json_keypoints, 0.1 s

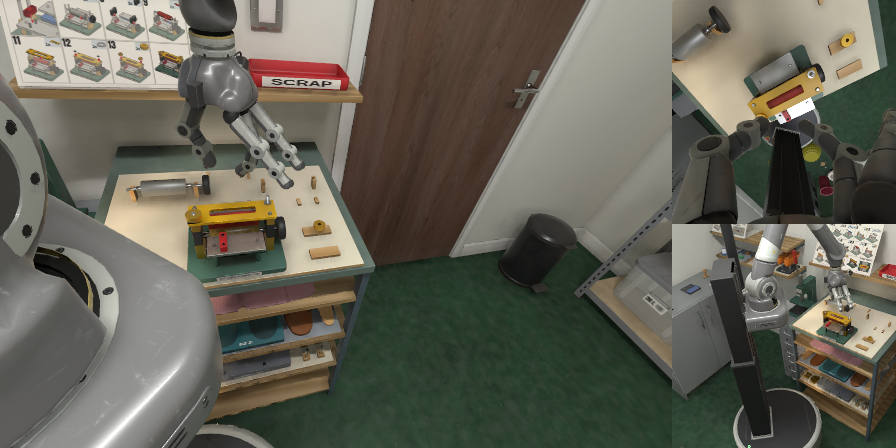R 446 174 1047, 0 0 -100, 22 -98 0, 38, tips 0 -32 175, 30 124 157, 0 29 178, -30 125 157. Base. Camera 65 -191 1374, 70 26 -66, 45 -88 13
{"arm": {"points": [445.9, 174.1, 1167.3, 439.5, 202.2, 1047.3, 452.2, 145.9, 1047.4], "thumb": [0.0, -31.5, 175.5], "index": [30.3, 124.5, 157.1], "middle": [0.0, 29.5, 178.0], "ring": [-30.3, 124.7, 156.9]}, "base": [0.0, 0.0, 0.000]}

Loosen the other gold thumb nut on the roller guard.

{"arm": {"points": [429.9, 184.9, 1163.2, 436.2, 213.0, 1043.2, 423.5, 156.8, 1043.2], "thumb": [0.0, -31.3, 175.4], "middle": [0.0, 28.8, 177.9], "ring": [-30.3, 124.9, 156.7]}}
